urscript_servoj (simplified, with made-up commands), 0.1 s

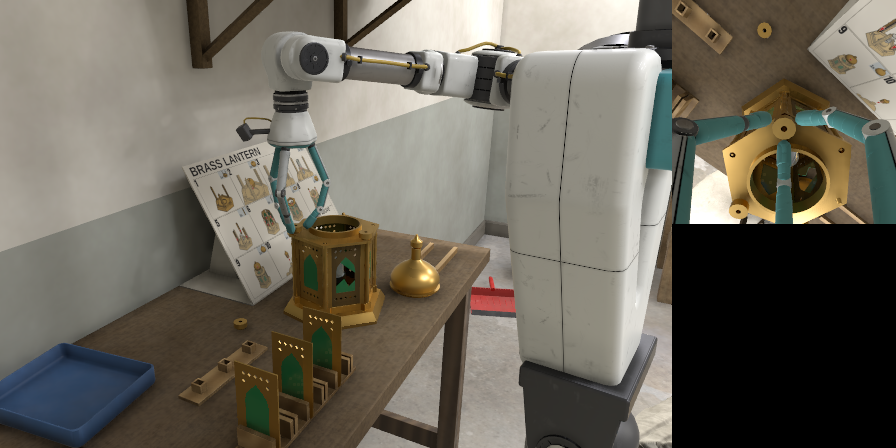R joints 89 47 -81 112 91 -97 133, 556 -188 181, -1 0 -100, 37 -93 0, 29, tips 0 -21 199, 18 10 200, -17 10 199. Torso joints 352. Base. Camera -82 499 511, 59 -74 -33, -79 -62 -1
servoj([1.5482, 0.8218, -1.4064, 1.9600, 1.5810, -1.7012, 2.3298])
rq_move(213)
set_thumb([0.000, -0.021, 0.199])
set_index([0.018, 0.010, 0.200])
set_middle([-0.017, 0.010, 0.199])
set_torso([0.352])
set_base([0.000, 0.000, 0.0000])

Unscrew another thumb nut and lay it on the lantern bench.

servoj([1.5479, 0.8220, -1.4104, 1.9642, 1.5734, -1.6984, 2.8700])
set_middle([-0.018, 0.010, 0.200])
set_torso([0.351])
set_base([0.000, 0.000, 0.0003])
